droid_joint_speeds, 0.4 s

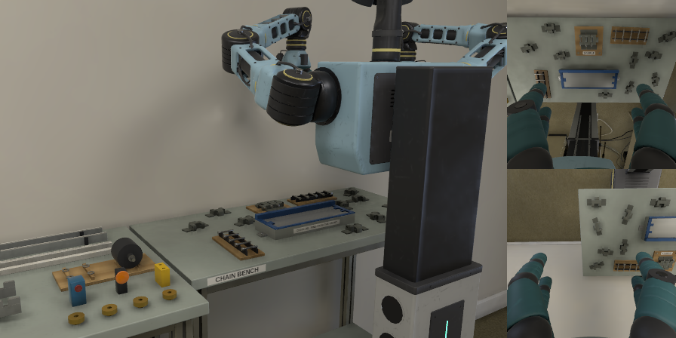R joints 9 116 2 104 -62 95 104, 380 -437 350, 0 0 -100, 0 100 0, 112, tips 19 -66 131, 19 66 131, -19 66 131, -19 -66 131. L joints 109 0 -79 66 -76 107 -20, 454 -53 379, 0 0 -100, 0 -100 0, 112, tips 19 66 131, 19 -66 131, -19 -66 131, -19 66 131. Torso joints 771. Base. Camera -739 828 483, 83 -51 -22, -52 -85 1

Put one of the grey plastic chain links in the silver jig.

[0.00, 0.00, 0.00, 0.00, 0.00, 0.00, 0.00, 0.00, 0.000, 0.000, 0.000, 0.000, 0.000, 0.000, 0.000, 0.000, 0.000, 0.000, 0.000, 0.000, -0.02, 0.04, 0.00, 0.06, 0.00, -0.01, 0.01, 0.03, 0.000, -0.017, 0.000, 0.000, 0.018, 0.000, 0.000, 0.018, 0.000, 0.000, -0.017, 0.000, -0.001, 0.000, 0.000, 0.000]
